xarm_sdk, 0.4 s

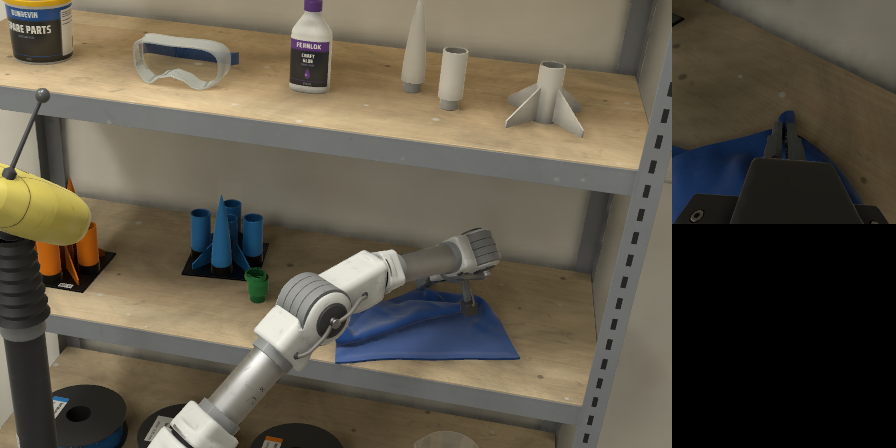R 688 236 26, 17 70 -70, 97 -25 -1, 4. Camera -306 -872 930, 51 72 -47, 83 -55 6
arm.set_servo_cartesian([688.3, 236.4, 26.1, -179.5, -46.0, 75.3])
arm.set_gripper_position(41)

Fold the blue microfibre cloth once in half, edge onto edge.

arm.set_servo_cartesian([691.1, 182.0, 87.8, -179.6, -46.5, 59.8])
arm.set_gripper_position(18)
